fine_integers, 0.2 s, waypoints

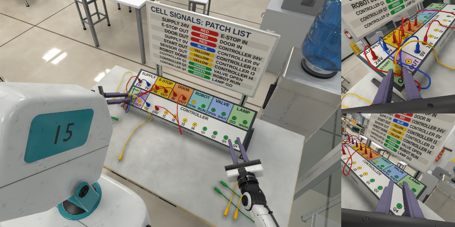R 571 -282 172, 85 49 -17, 52 -80 29, 23. L 624 312 88, 75 -57 -35, -66 -71 -27, 23. Base. Camera 15 -272 981, 55 29 -79, 47 -88 0
57128,-28209,17177,-21066,-9151,-19177,2321,62369,31242,8785,21633,-10914,16594,2308,0,0,0

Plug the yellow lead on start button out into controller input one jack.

57094,-28226,17218,-21063,-9155,-19184,2321,59246,33308,10599,21654,-10901,16544,2308,-2,1,-1
